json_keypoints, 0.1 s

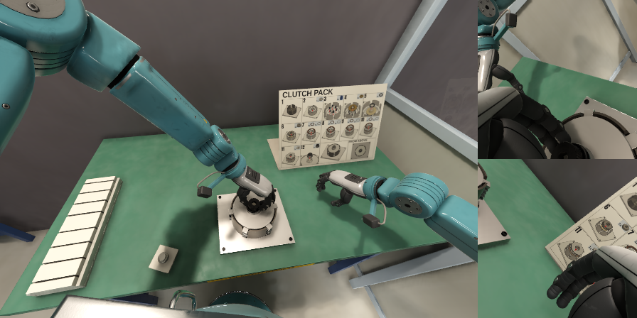R 445 -246 68, 10 6 -99, 85 52 12, 40, tips 15 19 124, 23 74 125, 7 74 125. L 374 -14 101, 0 0 -100, 5 100 0, 27, tips 16 -24 124, 24 -65 125, 7 -67 126. Base. Camera 136 8 545, 67 7 -74, 10 -100 0
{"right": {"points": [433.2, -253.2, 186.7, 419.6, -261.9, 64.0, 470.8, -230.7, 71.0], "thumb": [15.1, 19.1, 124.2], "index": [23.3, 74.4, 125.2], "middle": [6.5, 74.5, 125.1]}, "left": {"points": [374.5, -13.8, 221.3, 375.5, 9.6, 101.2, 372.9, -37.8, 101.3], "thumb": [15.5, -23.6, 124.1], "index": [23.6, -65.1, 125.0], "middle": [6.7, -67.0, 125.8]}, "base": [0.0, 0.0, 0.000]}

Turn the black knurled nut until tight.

{"right": {"points": [433.0, -253.0, 186.7, 419.5, -261.7, 64.0, 470.5, -230.6, 70.9], "thumb": [15.2, 19.1, 124.2], "index": [23.3, 74.6, 125.2], "middle": [6.5, 74.8, 125.1]}, "left": {"points": [374.7, -13.0, 221.2, 376.7, 2.9, 101.2, 372.1, -29.3, 101.3], "thumb": [16.3, -38.6, 120.5], "index": [22.5, -58.4, 123.3], "middle": [6.4, -57.5, 122.3]}}
